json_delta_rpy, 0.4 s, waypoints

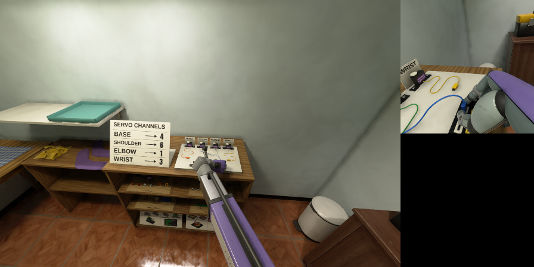R 703 256 49, 69 15 -70, 18 -98 -2, 0, tips 16 36 121, 15 68 123, 7 32 70, -7 29 65, -17 31 57. Base. Camera 41 197 705, 81 23 -55, 27 -96 0

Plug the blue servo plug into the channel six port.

{"arm": {"position": {"x": 1.7, "y": -5.0, "z": 0.1}, "rotation": {"roll": 0.4, "pitch": 0.2, "yaw": 0.0}, "thumb": {"thumb_x": 0.2, "thumb_y": 0.2, "thumb_z": -0.6}, "index": {"index_x": -0.6, "index_y": 2.5, "index_z": -0.3}, "middle": {"middle_x": -0.1, "middle_y": -0.3, "middle_z": 0.8}, "ring": {"ring_x": 0.0, "ring_y": 0.0, "ring_z": -0.3}, "little": {"little_x": 1.0, "little_y": 0.0, "little_z": 0.2}}, "base": {"forward": -0.1, "left": 0.0, "turn_left": 0.0}}
